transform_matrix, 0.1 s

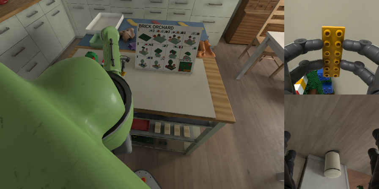R 157 -588 818, -6 -20 -98, 96 -27 0, 126, tips 18 -74 147, 18 74 147, -18 74 147, -18 -74 147. L 342 638 947, 5 2 -100, -81 -59 -5, 26, tips 19 22 130, 18 -20 130, -18 -20 130, -18 21 130. Base. Head 52 52. Camera 78 60 1516, 38 48 -79, 79 -62 0
right matrix: 0.267 0.962 -0.056 0.157 0.941 -0.273 -0.202 -0.588 -0.210 0.001 -0.978 0.818; gripper: 0.126; thumb: 0.018 -0.074 0.147; index: 0.018 0.074 0.147; middle: -0.018 0.074 0.147; ring: -0.018 -0.074 0.147
left matrix: 0.589 -0.807 0.053 0.342 -0.808 -0.589 0.017 0.638 0.018 -0.053 -0.998 0.947; gripper: 0.026; thumb: 0.019 0.022 0.130; index: 0.018 -0.020 0.130; middle: -0.018 -0.020 0.130; ring: -0.018 0.021 0.130
base: 0.000 0.000 0.000
head: 0.905 0.909

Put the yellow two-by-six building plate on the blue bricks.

right matrix: 0.267 0.962 -0.056 0.157 0.940 -0.273 -0.203 -0.588 -0.211 0.002 -0.977 0.818
left matrix: 0.663 -0.746 0.054 0.309 -0.748 -0.662 0.041 0.696 0.005 -0.067 -0.998 0.949; gripper: 0.023; thumb: 0.019 0.021 0.130; index: 0.018 -0.018 0.129; middle: -0.018 -0.018 0.129; ring: -0.018 0.018 0.129
